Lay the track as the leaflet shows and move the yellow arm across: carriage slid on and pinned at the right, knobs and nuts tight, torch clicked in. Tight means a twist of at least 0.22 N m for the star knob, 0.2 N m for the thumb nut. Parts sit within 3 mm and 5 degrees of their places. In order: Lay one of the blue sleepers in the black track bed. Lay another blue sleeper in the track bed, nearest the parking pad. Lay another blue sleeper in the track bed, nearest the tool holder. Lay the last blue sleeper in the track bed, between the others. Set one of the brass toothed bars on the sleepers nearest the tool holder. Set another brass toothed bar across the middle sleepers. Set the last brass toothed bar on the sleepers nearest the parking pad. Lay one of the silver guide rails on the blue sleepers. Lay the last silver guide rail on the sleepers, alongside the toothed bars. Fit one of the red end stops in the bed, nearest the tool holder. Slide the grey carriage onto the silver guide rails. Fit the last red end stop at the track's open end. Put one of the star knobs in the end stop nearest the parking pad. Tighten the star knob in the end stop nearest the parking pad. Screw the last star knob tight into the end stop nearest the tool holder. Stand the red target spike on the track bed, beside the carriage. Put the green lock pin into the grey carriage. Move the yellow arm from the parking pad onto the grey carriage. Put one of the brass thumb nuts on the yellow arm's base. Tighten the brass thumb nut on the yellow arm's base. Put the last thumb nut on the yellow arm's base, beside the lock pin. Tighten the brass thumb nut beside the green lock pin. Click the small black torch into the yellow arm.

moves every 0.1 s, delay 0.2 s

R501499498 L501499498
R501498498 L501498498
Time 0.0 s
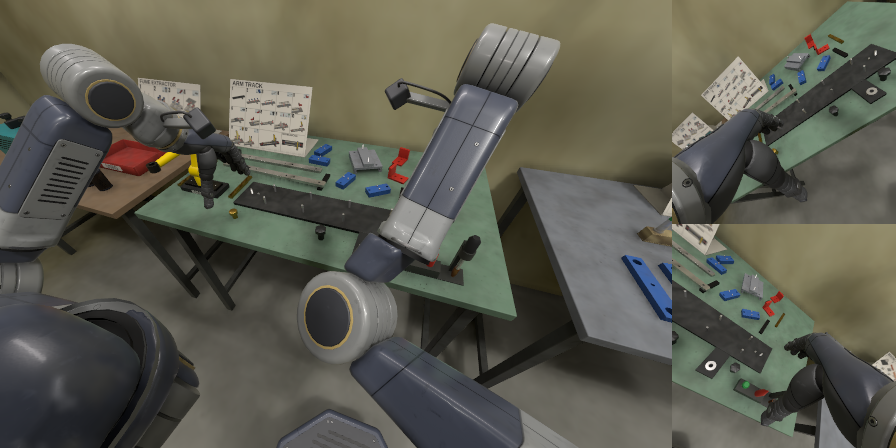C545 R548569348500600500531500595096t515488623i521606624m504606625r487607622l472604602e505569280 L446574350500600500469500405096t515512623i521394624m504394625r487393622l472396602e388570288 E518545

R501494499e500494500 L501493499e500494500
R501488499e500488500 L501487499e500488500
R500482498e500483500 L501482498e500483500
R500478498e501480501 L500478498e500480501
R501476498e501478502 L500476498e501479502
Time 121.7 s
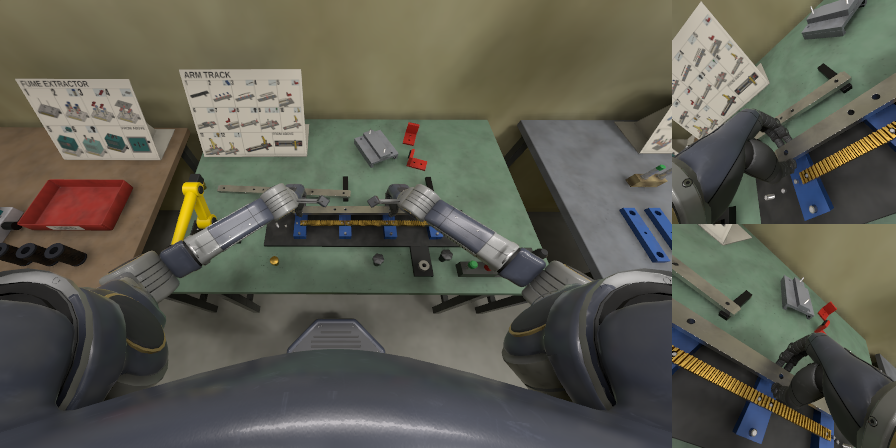C562 R547671353499600499502501600023t515527624i524564626m506565625r490543556l478542551e602609270 L472672353501600498500498400023t515473624i524435625m506435625r490458557l478459552e411613277 E500562

R500502498500500501500
R500503499 L500502499
R500504499 L500504498
R500505499 L500506498
R500506499 L499507499
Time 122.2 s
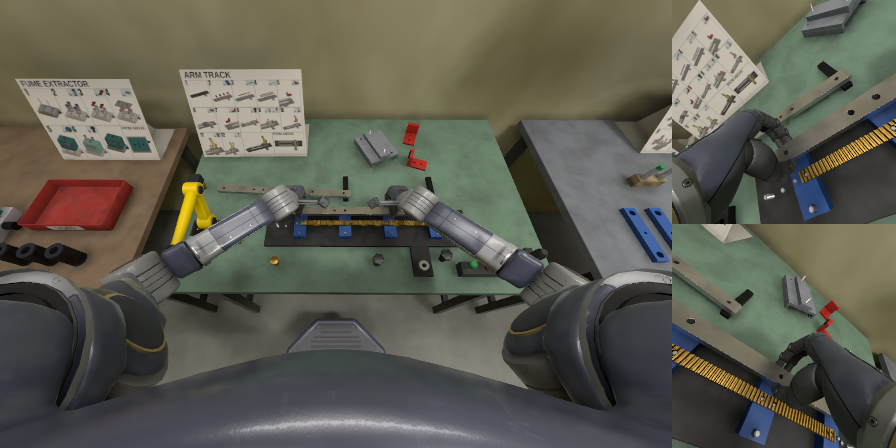C562 R547673352499600499502501600023t515527624i524564626m506565625r490543556l478542551e601610269 L472673353500600498500498400023t515473624i524435625m507435625r490458557l478459552e411614277 E500562

R500504499 L499505499
hold
L500500499
R500500499
hold
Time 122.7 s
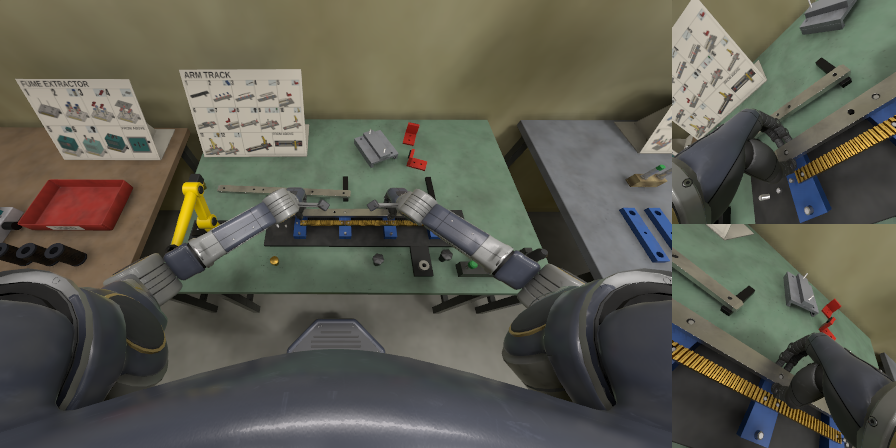C562 R547676353499600499501501600023t515527624i524564626m506565625r490543556l478542551e600611269 L472676353500600498500498400023t515473624i524435625m507435625r490458557l478459552e412615276 E500562

hold
R500501499t501510498i499494499m500496499 L500501499t501489497i499505498m500505498
Rt500499500i500499500m500499500 Lt501500500i500501500m500501500
Rt500499500i500502500m500502500 Lt500501500i500498500m500498500
Rt500498500i500503500m500503500 Lt500502500i500497500m500497500
Rt500497500i500504500m500504500 Lt500503500i500496500m500496500
Rt500495500i500507500m500505500r500499502l500499501 Lt500506500i500494500m500494500r500500502l500500502
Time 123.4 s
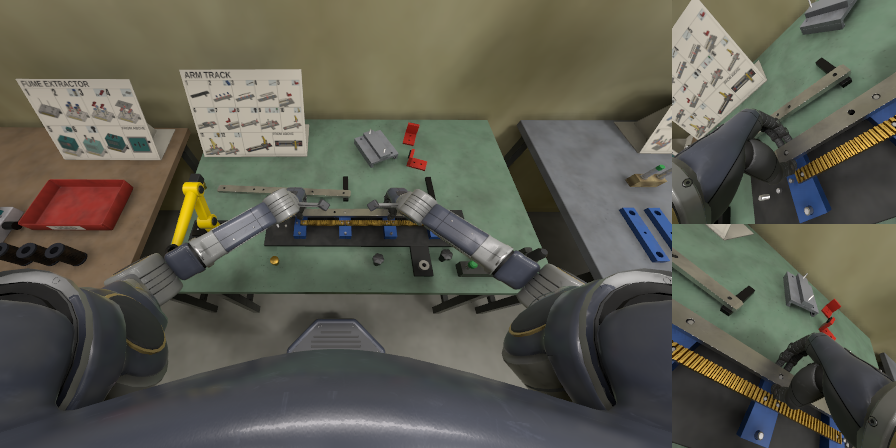C562 R547676353499600499502501600025t515525624i524565626m506565625r490543556l478542551e600611269 L472676353500600498500498400025t515474625i524435625m507434625r490458557l478459552e412615277 E500562

Rt500494500i500505500m500504500r500500504l500498505 Lr500500504l500501504
Rt500493500m500503500r500499504l500499504 Lt500506500m500497500r500501503l500501503
Rr500497504l501498504 Lt500506500r500502506l501502503
Rt499493501r500497504l501499504 Li499500500r500501505l501501503
R498493498r500499505l501499504 L498493498t500506501l501501503
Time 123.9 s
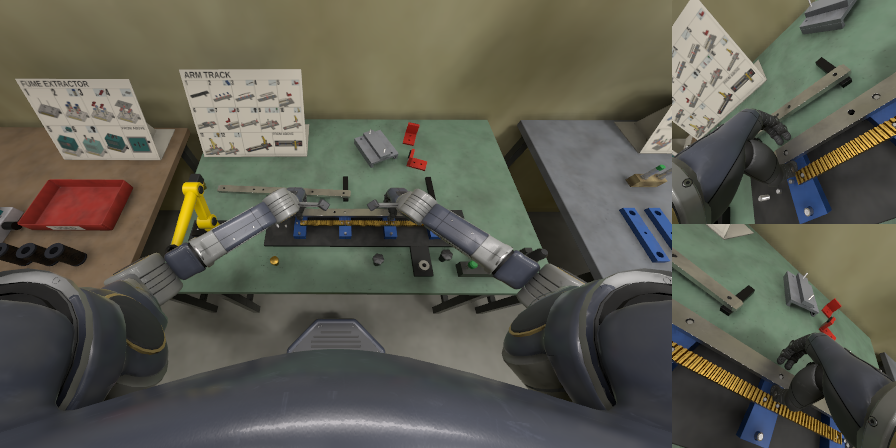C562 R547676353499600499502501600034t515523624i524572626m506571625r490542559l478540553e600611269 L472676353500600498500498400034t515477624i524428625m507428625r490458559l478460554e412615276 E500562

R497482499t499493501 L496481500r500500502
R486478506r500500502 L486478508r500500502l500500502
R470484517500501499500t500501500r500500501l500500501e483495533 L469486521500502499500t500499500e484483507
R458492525500502498500t501504500e471495544 L458494530500503499500t500497500e481480508
R454494528501502498500t501505500e465494544 L454497534501502499500t500496500e483481508
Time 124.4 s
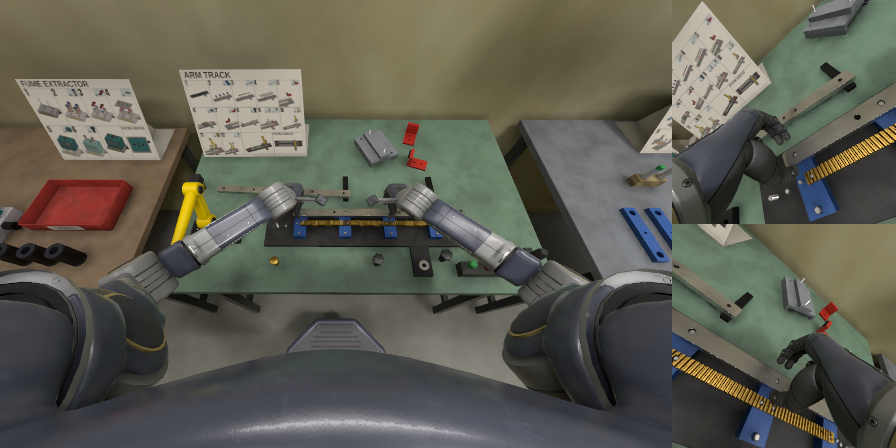C562 R546671353499600499502501600041t514517625i524572626m506572625r490540565l479539559e600610272 L471671354500600498500498400040t515482625i523427625m507427626r490460565l479461558e410613277 E500562

R454494527501502498500e462492541 L454498533501502499500e486482508
R455494526t500502500e459489538 L455496531501502499500e489481510
R458496523501501499500e458488533 L459497529501502499500e493483512
R463501520501502499500e459489526 L463502526501502499500e498486513
R474508515 L474509519
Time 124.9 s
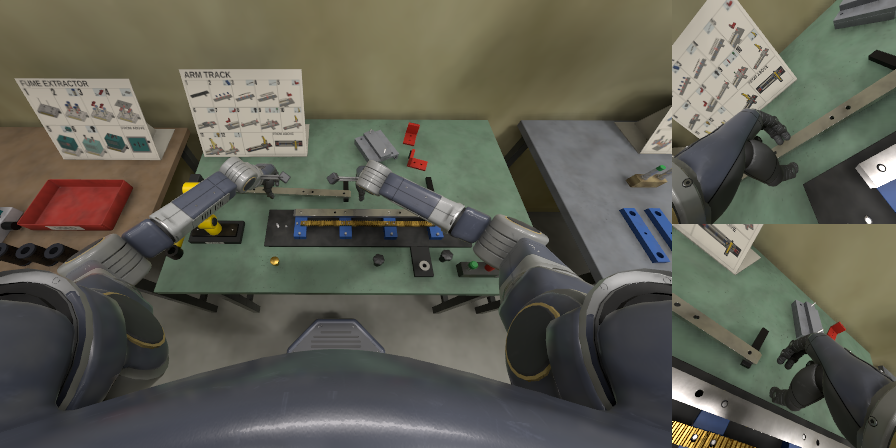C563 R521667369502600499505501600037t515521625i524572626m506572625r490540566l479539560e581606294 L446669372501600498495498400037t515479625i523427625m507427626r490460566l478461559e402602281 E500562

R488516507 L488516508
R499515501 L499516500501501500500
R503507498 L502508498
hold
R501500498
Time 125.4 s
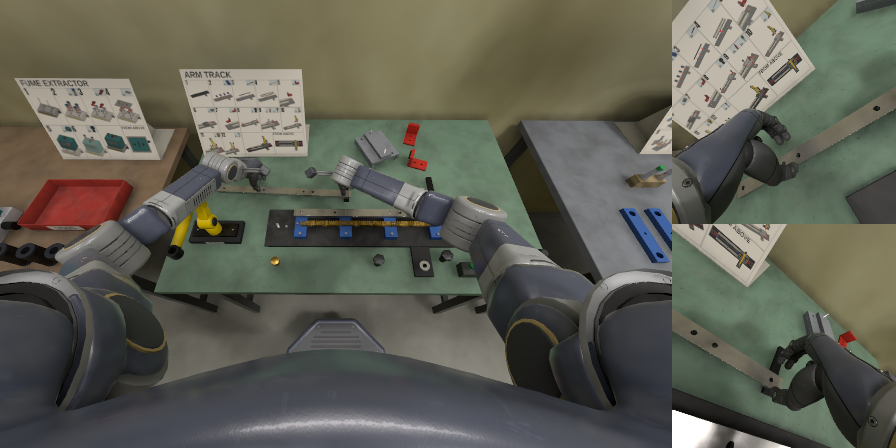C563 R509672376503600499507501600036t515521625i524572626m506572625r490540566l479539560e567604301 L434674381503600499493499400036t515479625i523427625m507427626r490460566l478461559e403600285 E500562

hold
hold
hold
hold
L501499498
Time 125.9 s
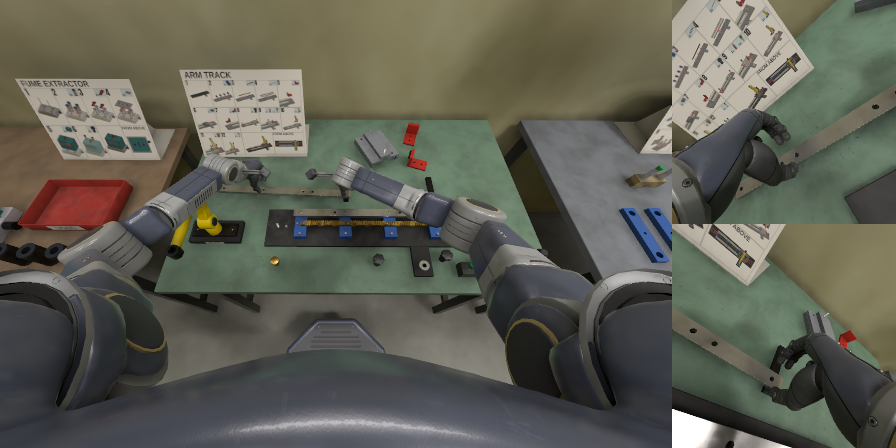C562 R509673376503600499507501600036t515521625i524572626m506572625r490540566l479539560e567604301 L434675381503600500492500400036t515479625i523427625m507427626r490460566l478461559e403600285 E500562

hold
hold
R502499499 L502499498
hold
R501500499 L501499499
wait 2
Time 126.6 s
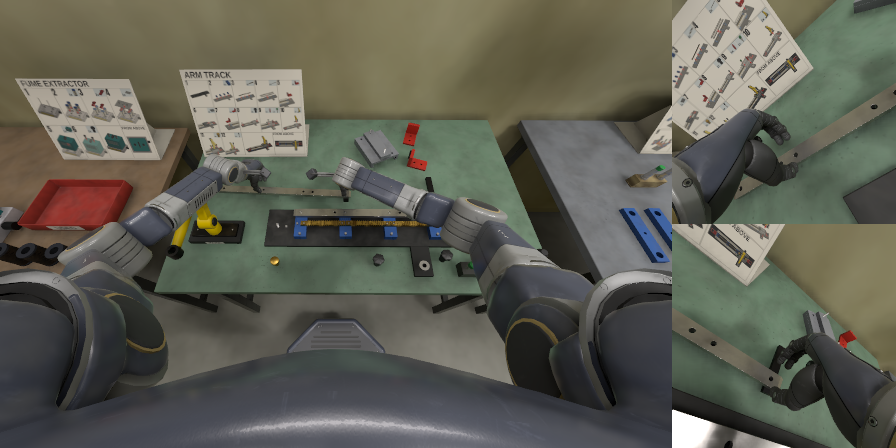C562 R509673376503600499507501600036t515521625i524572626m506572625r490540566l479539560e567604301 L434675381503600500492500400036t515479625i523427625m507427626r490460566l478461559e403600285 E500562

R501507499t500494500i500506500m500506500 L501507499t500506500i500494500m500494500
R501516498501501500500 L502516499500499500500
R500519498 L503519498
R501517499 L501517499
R501510499 L500509499
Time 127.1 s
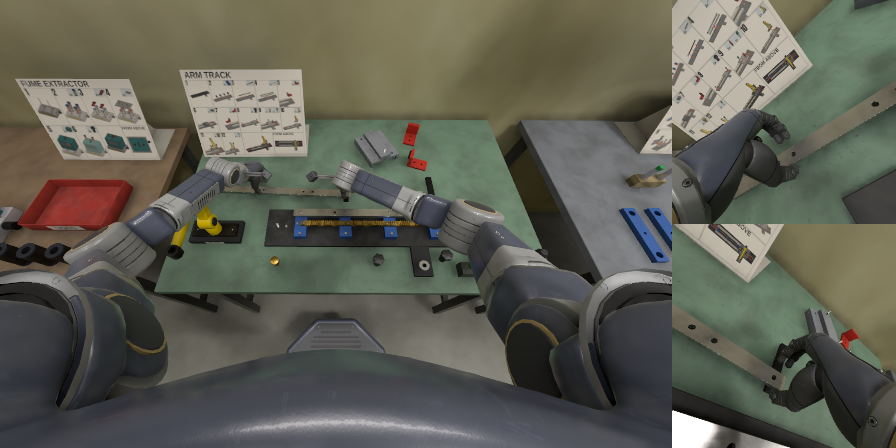C562 R509677376503600500507500600044t515517625i524577626m506577625r490540566l479539560e566605301 L434679381503600499493500400044t515482625i523423625m507423626r490460566l478461559e405602286 E500562

L501502498
hold
hold
R501500499
hold
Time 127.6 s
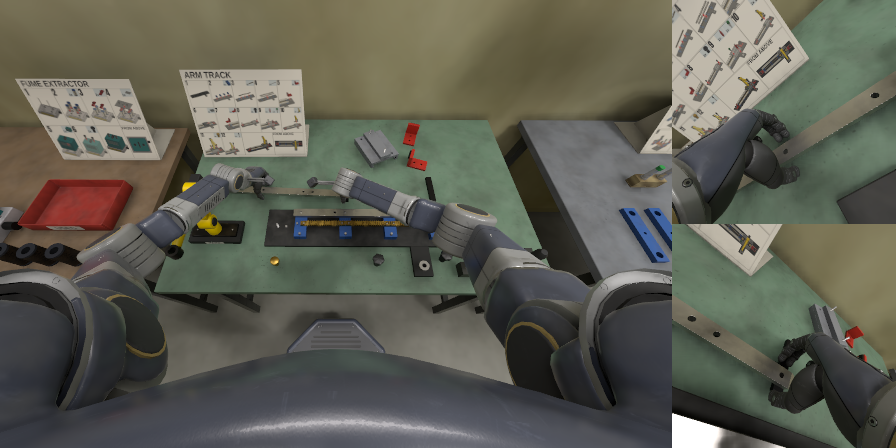C562 R509682376503600500508500600048t515515625i524578626m506578625r490540566l479539560e564607300 L435684381503600499493500400048t515484625i523422625m507421626r490460566l478461559e407604286 E500562

L501499500
hold
hold
Rm501501501
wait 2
Rt500506500i499494500m500495500 Lt500493500i500505500m500506500
L500499499
Ri500493500m500495500 Lt500493500i500505500
Rt500505500i500493500m500494500 Lt500495500i500505500m500506500
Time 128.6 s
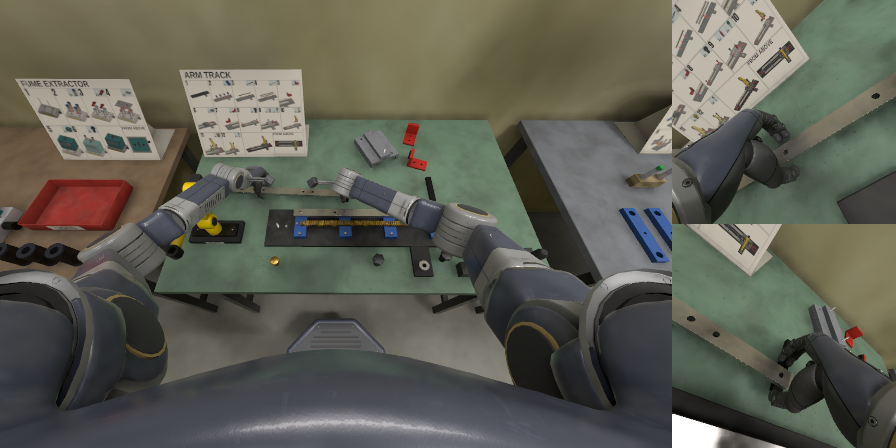C562 R509682376503600500508499600047t515516625i524578626m507578626r490540566l479539560e564607300 L435684381503600499493500400046t515483625i523422625m507422626r490460566l478461559e407603286 E500562

Rt500504500i500493500 Lt500495500i500505500m500506500
Rt500504500i500493500m500494500 Lt500495500i500505500m500506500
Rt500505500i500493500m500494500 Lt500495500i500505500m500506500
Rt500505500i500498500m500494500 Lt500500499i500505500m500506500
Rt500505500i500498499m500494500 Li500505500m500501499
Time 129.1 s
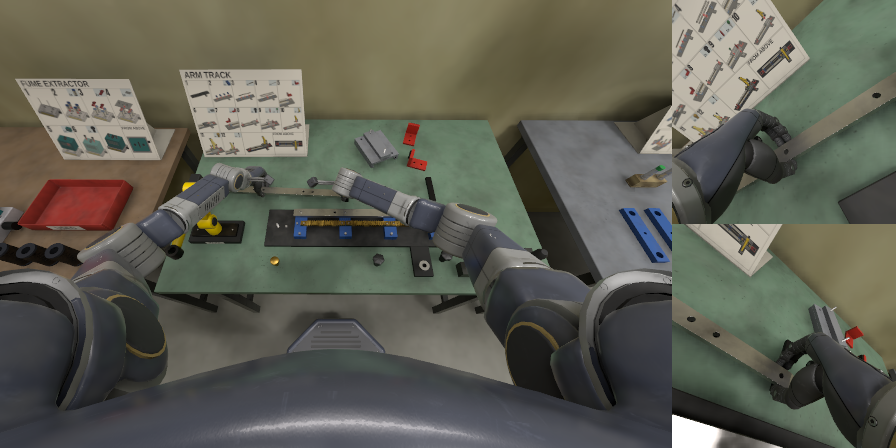C562 R509682376503600500508499600030t515524625i524567626m507571626r490540566l479539560e564607300 L434684381503600499493500400027t515474625i523431625m507433626r490460566l478461559e407603286 E500562

Rt500500499m500494500 L501499499t500496499i500501500m499502499
Rm500494499 Lt501487498i500502499m499504498r500500499l501500499
Rm500493499 Lt501480495i499505498m499508497r500500497l501500497
Rt500507499i499496499m499497498 Lt502476493i499509497m500511496
Rt501515497i499492498m499494497r500500498l500501498 Lt502478493r500500497
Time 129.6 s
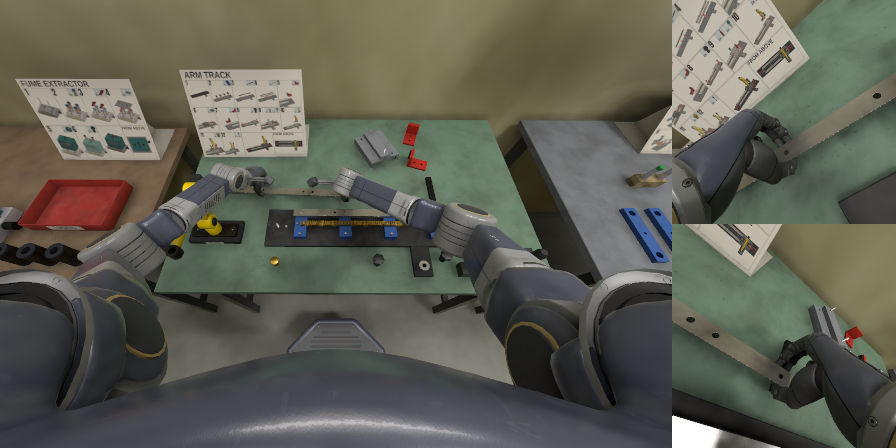C562 R509682376503600500508499600026t515525624i524566626m507566626r490540566l479539560e564607300 L434684381503600499493500400024t515473625i524434625m506434626r490460566l479461559e407603286 E500562

Rt502523494i498489497m499491496r500500497l501500497 Lr500500497l501499497
hold
Ri498488497r500500497l501501497 Lr500500497
Rm500490496r500500497l501500497 Lr500499497l500500498
R501497499 L501496499
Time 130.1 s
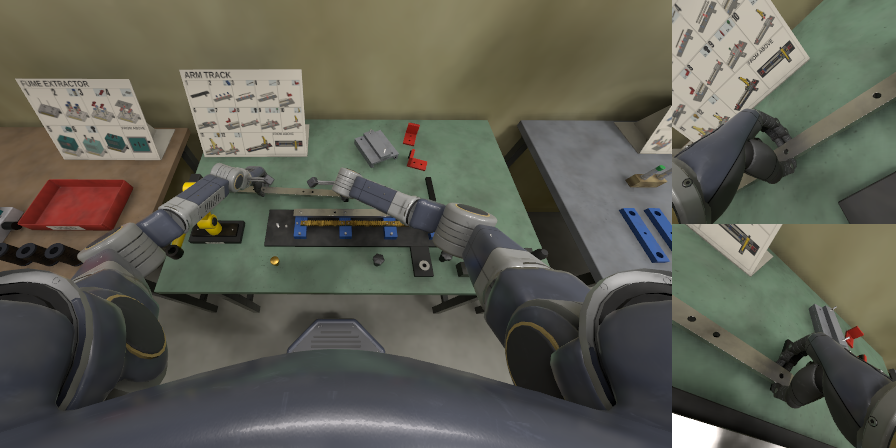C562 R509682376503600500508500600023t515528624i524565626m506566625r490540563l479539557e564607300 L434684381503600499493500400023t515472624i524434625m507434625r490460561l479460554e407603286 E500562

R501492499r500500497l500500498 L501490499r500499497l500500498e496495502
R501485499 L501483499e493492501
R500479499 L501479498500499500500e493492500
R501482499r500501498l500501498 L501480498r500499499l500499499
R501491499 L501489498
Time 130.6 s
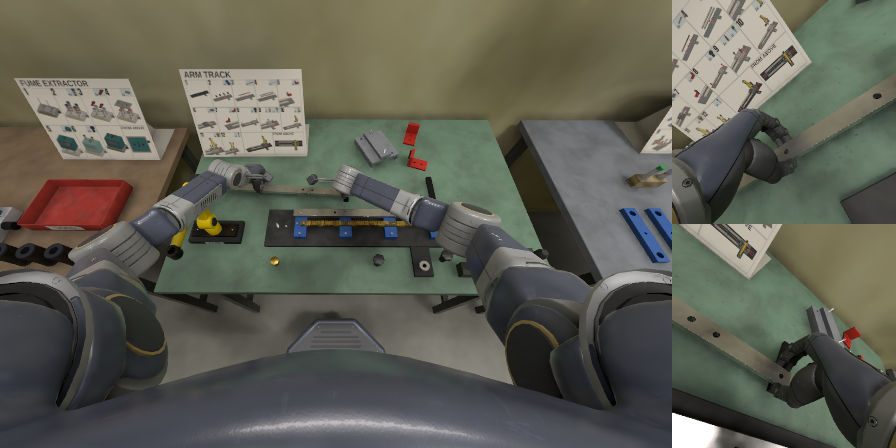C563 R509678375503600500508500600023t515527624i524565626m507565625r491540559l479540553e566606300 L435679381503600499493500400023t515472624i524434625m507434626r490459557l479460552e405602286 E500562

hold
Rr499501499l500501499 Lr499499499l500499499
hold
hold
R501498498m499491497r500501499
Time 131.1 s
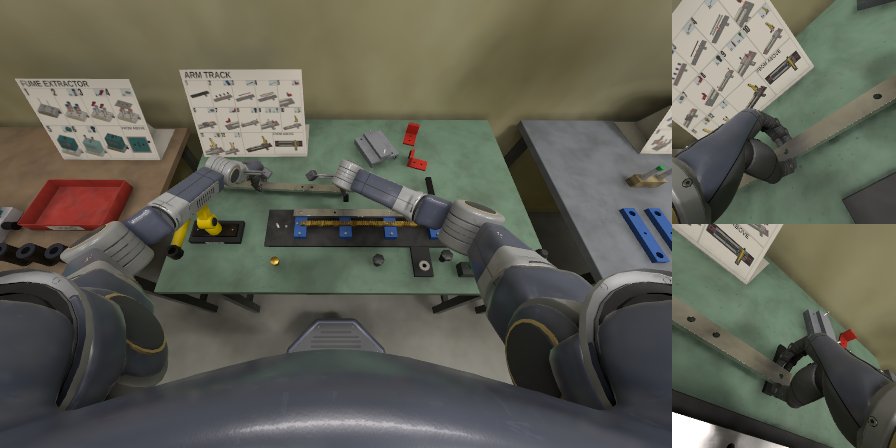C563 R509675376503600500508500600023t515527624i524565626m507565625r490541557l479541551e567605300 L434676381503600499494499400023t515472624i524434625m507434626r490458556l478459551e404601285 E500562

L502497498
R501499498
hold
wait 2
R511495492e513500497 L512493491
R523490485500499501500e528502490 L524488483
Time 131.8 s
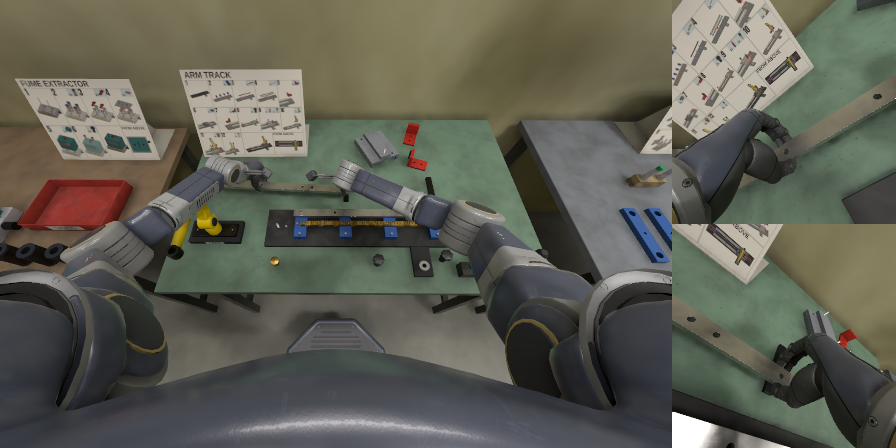C563 R509674376503600500508500600023t515527624i524565626m506565626r490542556l478541551e567605300 L435676381503600499494499400023t515472624i524434625m507434626r489457556l478458550e404601285 E500562

R534487480e536505482 L534486477500499501500
R540487477500499500500e538506476 L540485474
R542489476500498500500e538506472 L543487473499499500500
R542493475e536506469 L543491473499499500500
R542496475499499500500e533504466 L543494472
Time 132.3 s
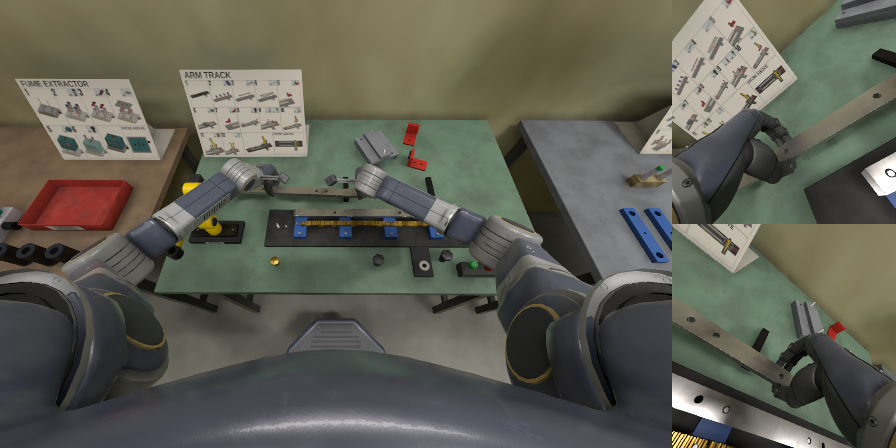C562 R525669367502600501506499600023t515527624i524565626m506565626r490542556l478541551e582608293 L450670371502600499495500400023t515472624i524434625m507434626r489457556l478458550e403604281 E500562

R542498475e530502465 L542496472500499501500
R542498475499499500500e529499464 L543497472
R543499475499498501500e527496463 L543498472499499500500
R543499475e526492464 L543497472499499500500
R542498475e525489465 L543497472t503479494i498510497
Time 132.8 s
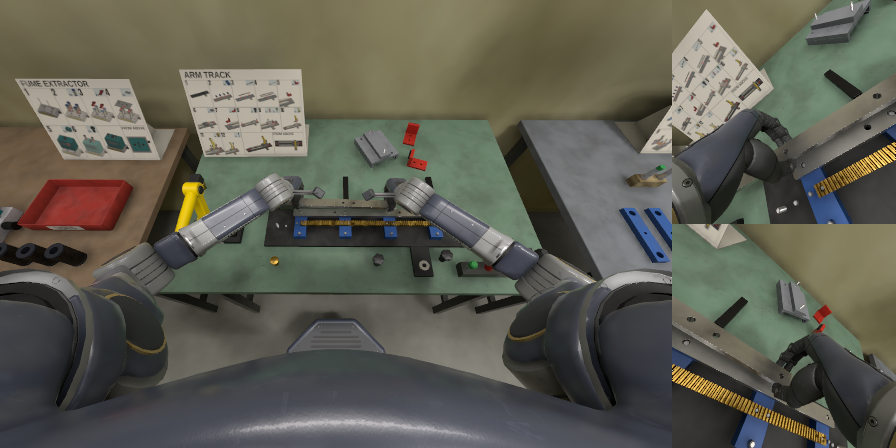C562 R548667354501600500504500600023t515527624i524565626m506565626r490542556l478541551e600609273 L473668357501600499497499400023t515472624i524434625m507434626r489457556l478458550e409611280 E500562

R541498475499499500500e523485466 L542496473500499500500
R541497475499498500500e522481467 L541496473
R541496475e521478468 L541495472499499500500
R540496476e519476470 L540494473
R533500480500499500500 L533498478500499500500
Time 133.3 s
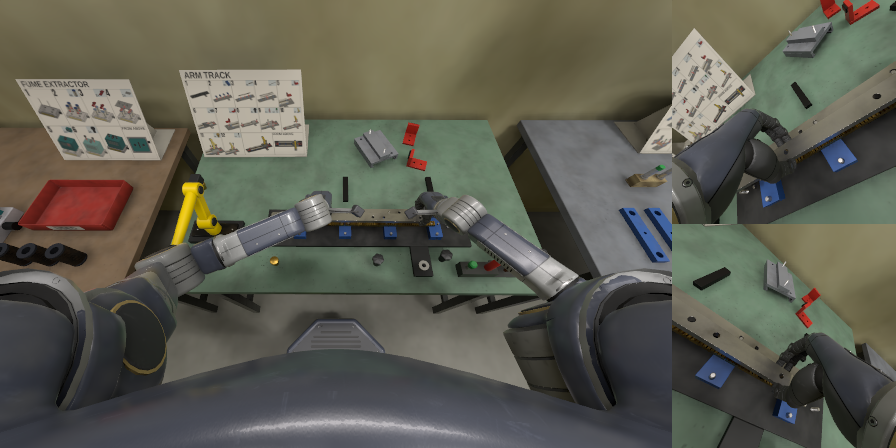C562 R571667341501600499502501600023t515527624i524565626m506565626r490542556l478541551e613603252 L496667342501600498499498400023t515472625i523434625m507434626r489457556l478458550e421616283 E500562

R524505485 L524505484
R512510492 L512510491
R502513497499500500500 L503512497500500500500
R498509499 L499508499
hold
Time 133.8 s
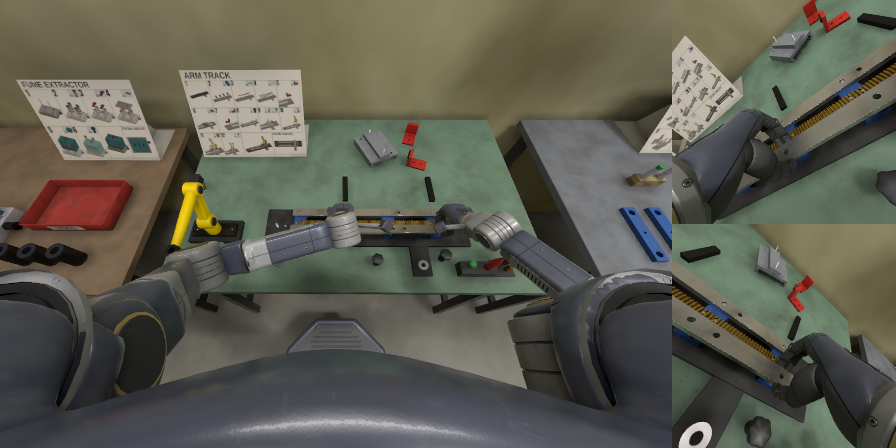C562 R584670333500600499501501600023t515527624i524565626m506565626r490542556l478541551e618595240 L509670334500600498501498400023t515472625i523434625m507434626r489457556l478458550e432618286 E500562

L499499499
hold
hold
R499499499
hold
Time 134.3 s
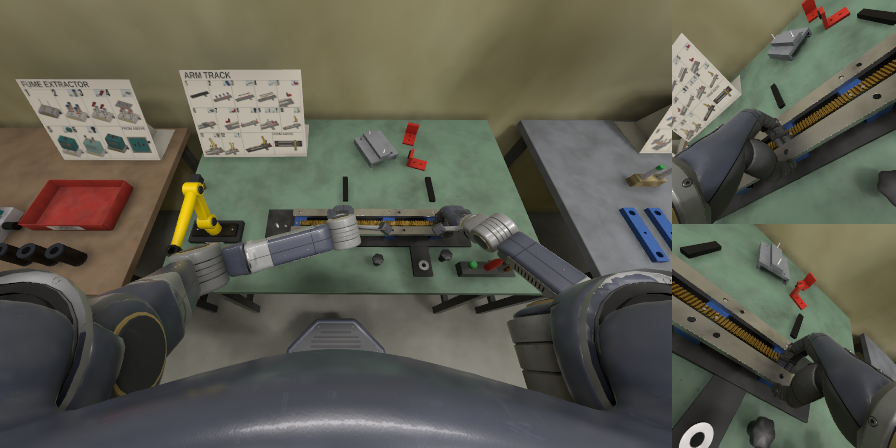C562 R584672333500600499501501600023t515527624i524565626m506565626r490542556l478541551e618596240 L509671334500600498501498400023t515472625i523434625m507434626r489457556l478458550e433619285 E500562

hold
hold
hold
R498499499
R497499499 L497499499
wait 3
R498500498 L499500499
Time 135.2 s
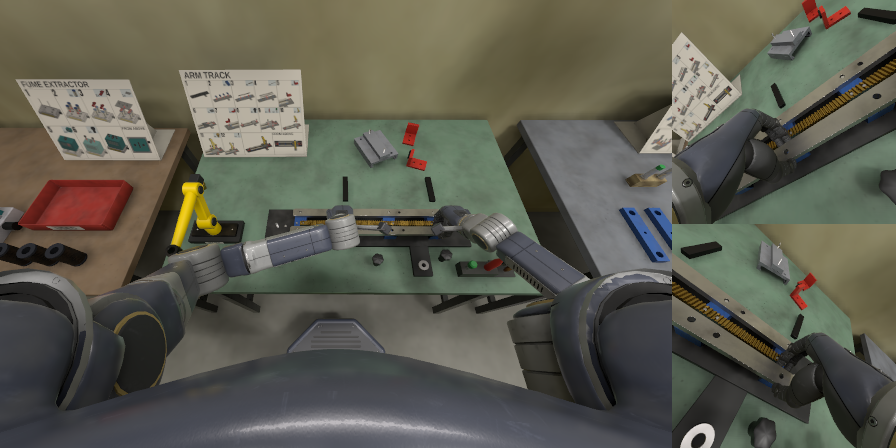C562 R584672333500600499501501600023t515527624i524565626m506565626r490542556l478541551e618596241 L509672334500600498501498400023t515472625i523434625m507434626r489457556l478458550e433619285 E500562

R498502498 L499503499
R498503499 L499504499499500499500e499499502
R498504499 L499504499e499499502
R498506499 L499506500
R498508499 L499508499
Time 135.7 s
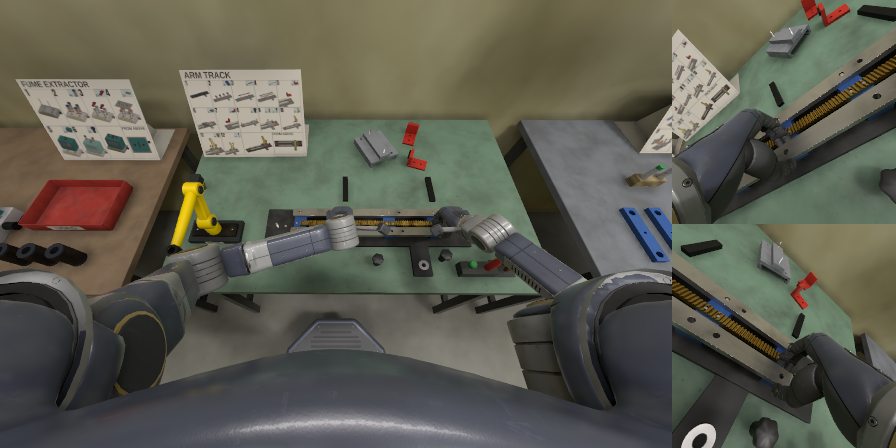C562 R583673333500600499501501600023t515527624i524565626m506565626r490542556l478541551e617597241 L509673334501600497501497400023t515472625i523434625m507434626r489457556l478458550e432619285 E500562

R498505499
R498501499 L498503499500500500500
hold
hold
hold
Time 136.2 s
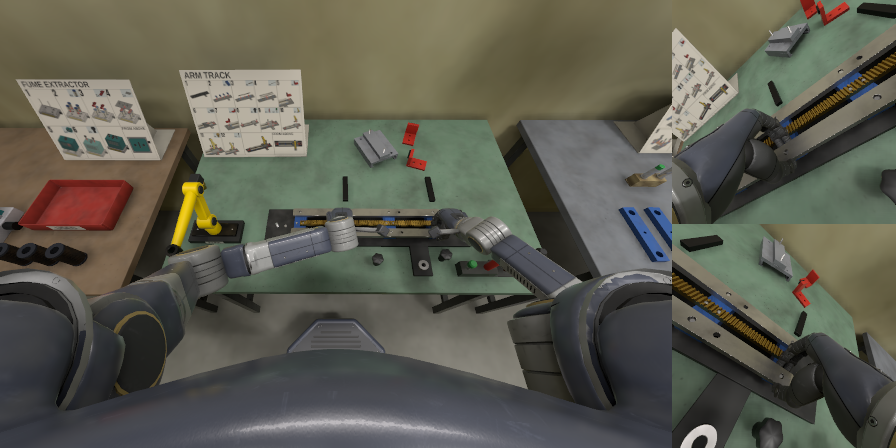C562 R583676334500600499501501600023t514527624i523565626m506565626r490542556l478541551e616599241 L509675334501600498500498400023t515473625i523435625m507435625r489457556l478458550e432619285 E500562

R498500499t501510497i499494498m500496498 L498503499t501489498i500504499m499505499
Rt500501500i500500501m500499500 Lt500499500i500500501m500499500
Rt500499500i500502500m500502500 Lt500501500i500498500m500498500
Rt500498500i500503500m500503500 Lt500502500i500497500m500497500
Rt500497500i500504500m500504500 Lt500503499i500496499m500495500
Rt501494500i500508500m500506500r500499502l500499501 L498503499t500506500i500494500m500492501r500501502l500501501
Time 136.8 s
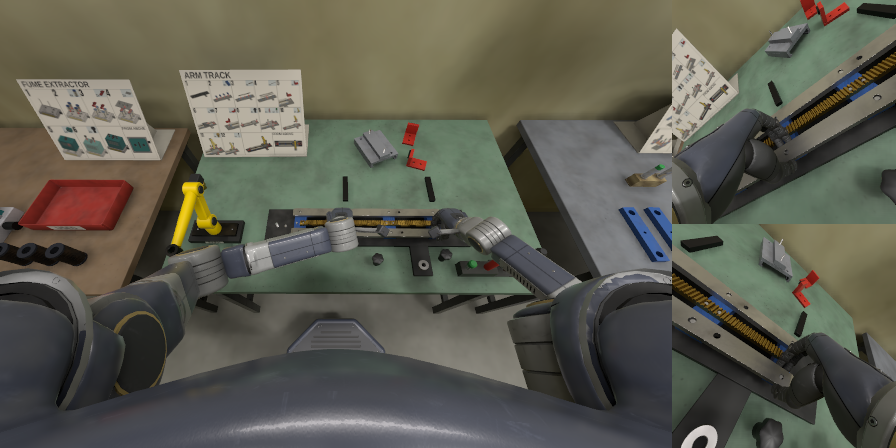C562 R583676334500600499501501600026t514525625i523566626m506567626r490542556l478541551e616599241 L509675334501600498500498400026t515475625i523433626m507435625r489457556l478458550e432619285 E500562

Rt501496500i500508500m500504500r500497503l501497503 Lt500504499m500491501r501503503l501502505
Rt501498500i501508499r500499506l500498505 Lt500502500i501495501m500490502r500502506l500501504
Rr500499504 Lm500490502r500501504l501502504
Rr500500503l500500502 Li501497500m499490502r500500503l501501504
R500496501i501506501r500500502l501500502 L497496502i501497500m499489502r500500502l501501504
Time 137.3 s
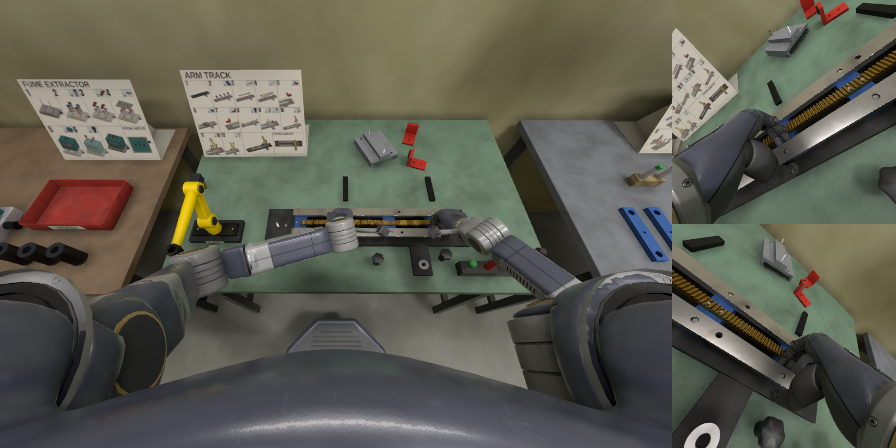C562 R583676334500600499501501600036t515521624i523571625m506572626r490540561l478539555e616599242 L509676334501600498500498400035t515480624i523428625m507432624r490460560l478460554e433619285 E500562

R500490501i501506501r500500502 L496484502500500500500r500500502
R500485501r500500502 L486476501500501500500i500499500m500492502r500500502e486495500
R500484500r500500502l500500502 L467476499500503500500i499502500m500501500r500500502l500500501e469495491
R499487497i500498500r500500502 L453479499501505500500m501505499r500500502e457494482
Ri499496500r500500502 L447481499501505500500i500502500m501506499r500500502e454490479
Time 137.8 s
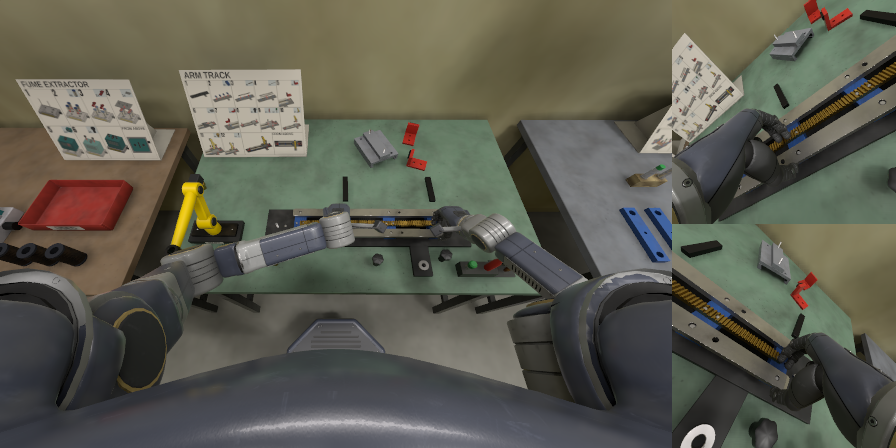C562 R583672333500600498501502600038t515521624i524576625m506572626r490540564l479539557e617597240 L504669334501600498499498400041t515479625i524426625m506421626r490460564l479461559e430619284 E500562

Rl500500501 L447483499500505500500e455485479
L448484500500506501500m500502500e456480480
Ri500499500 L448484500500506501500e457475479
R500499500 L448484499499505500500e459471477
L448483499499505500500e461468476
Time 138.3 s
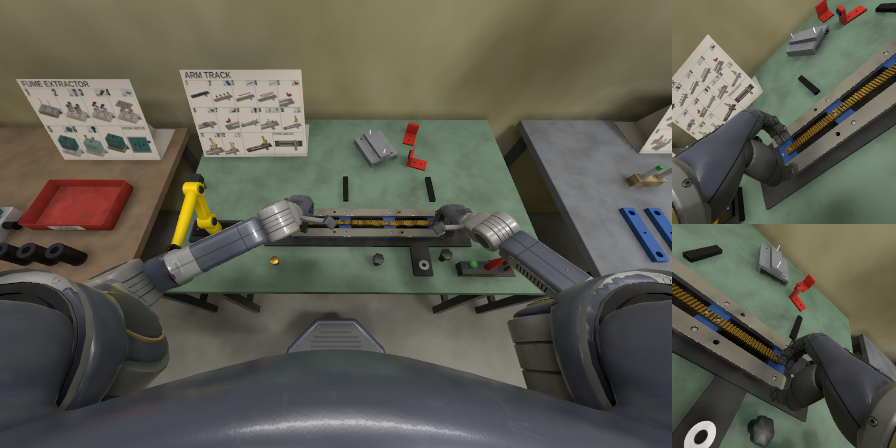C562 R584669333500600499501501600037t515521624i523573625m506572626r490540566l479539559e619595240 L477659335501600500488500401037t515479625i524428625m507427625r490460566l478461559e405612273 E500562

R499499499 L448483499500505500500e465465475
L448488500501505500500e469463473
L449497500500505500500
L454505500500505500500
L463510501500504500500
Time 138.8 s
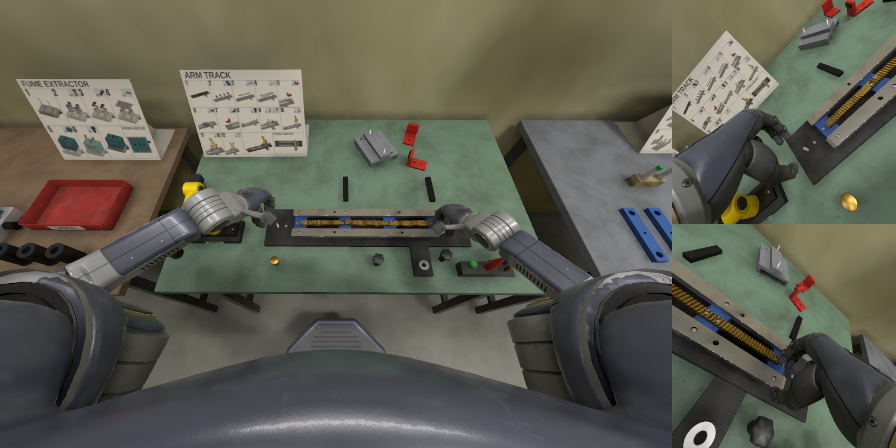C562 R584669333500600499501501600036t515521624i524572625m506572626r490540566l479539559e619595241 L448651335500600500479500402037t515479625i524428625m506427625r490460566l478461559e385594258 E500562

L477509501
L490504500
hold
hold
hold
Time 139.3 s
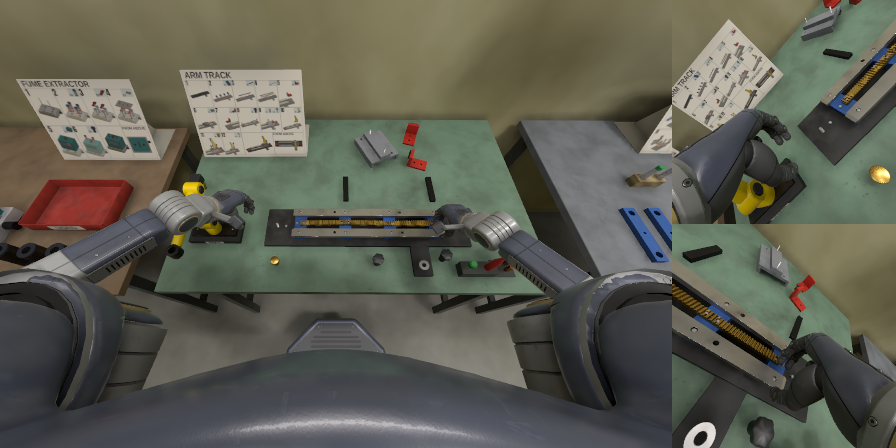C562 R584669333501600499501501600036t515521624i524572625m506572626r490540566l479539559e619595241 L434655335501600500474500403037t515479625i524428625m506427625r490460566l478461559e379584251 E500562

hold
L501500499
R501500499
L501500499
L501500499
hold
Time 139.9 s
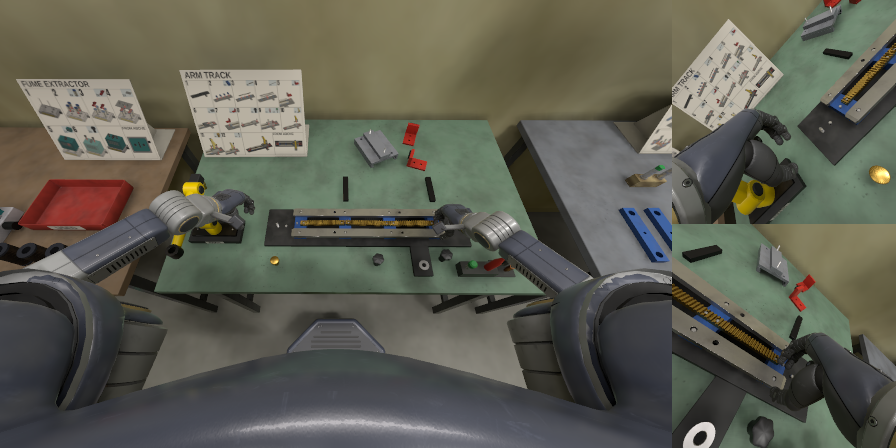C562 R584670333500600499501501600036t515521624i524572625m506572626r490540566l479539559e619595241 L435655335500600500474500403037t515479625i524428625m506427625r490460566l478461559e379584251 E500562

hold
hold
B504496500
B512489500
B522481499
B530474499
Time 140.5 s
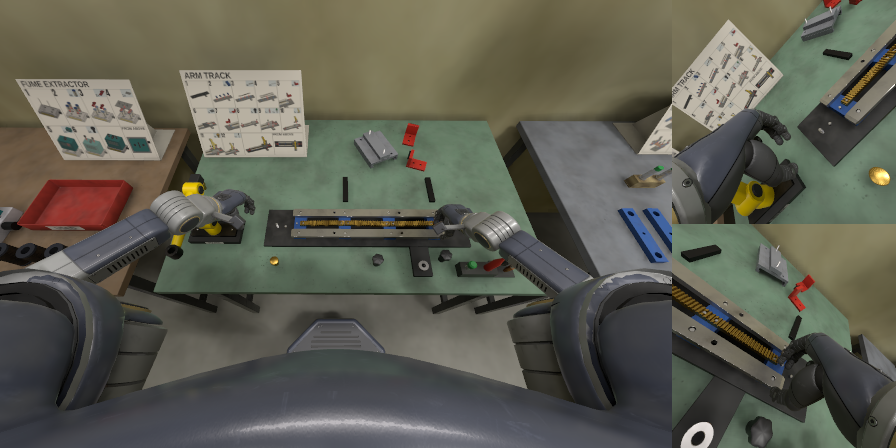C562 R585669334501600499501501600036t515521624i524572625m506572626r490540566l479539559e619595241 L435655336501600500474500403037t515479625i524428625m506427625r490460566l478461559e379584252 E500562

B536467499
R503502503 B541462499
B545459499
B547458499
B547458499
